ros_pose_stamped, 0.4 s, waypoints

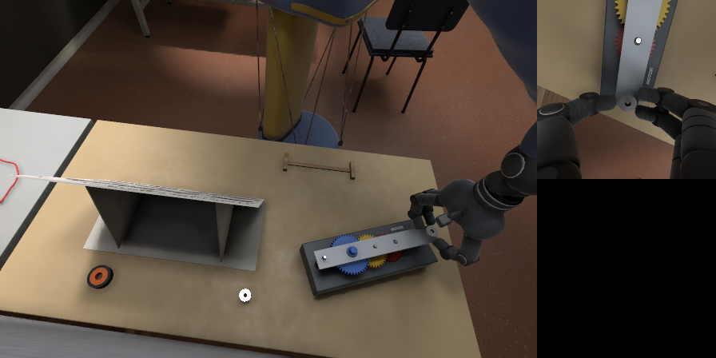R 648 -661 923, -1 1 -100, -82 57 1, 28, tips 0 -26 158, 15 24 160, -15 24 160. Base. Camera 464 -1059 1472, -29 45 -85, 80 59 4
pose: {position: {x: 0.6477, y: -0.6613, z: 0.9229}, orientation: {x: 0.465, y: -0.885, z: -0.006, w: 0.004}}
gripper: {position: 0.0277}
thumb: {thumb_x: 0.0000, thumb_y: -0.0260, thumb_z: 0.1583}
index: {index_x: 0.0152, index_y: 0.0241, index_z: 0.1604}
middle: {middle_x: -0.0152, middle_y: 0.0244, middle_z: 0.1601}
base: {forward: 0.0000, left: 0.0000, turn_left: 0.000}

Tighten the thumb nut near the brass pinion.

pose: {position: {x: 0.6484, y: -0.6594, z: 0.9230}, orientation: {x: 0.780, y: -0.625, z: -0.007, w: 0.003}}
gripper: {position: 0.0276}
thumb: {thumb_x: 0.0000, thumb_y: -0.0261, thumb_z: 0.1583}
middle: {middle_x: -0.0152, middle_y: 0.0242, middle_z: 0.1601}
